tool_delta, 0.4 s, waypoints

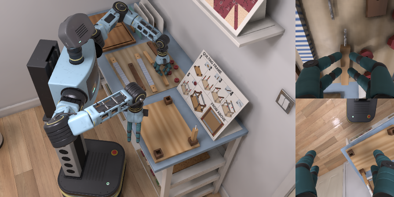R -37 1121 787, 0 100 0, 11 0 99, 112, tips 19 -66 131, 19 66 131, -19 66 131, -19 -66 131. L 112 1396 1399, 4 99 -13, 95 0 30, 13, tips 18 16 129, 19 -13 128, -19 -13 128, -19 14 128. Base. Camera 2259, 1 76 65, 100 -1 0

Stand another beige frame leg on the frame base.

R500500500500500500500 L502500518500500500517t500507503i500490503m500491503r500509503 B500500500
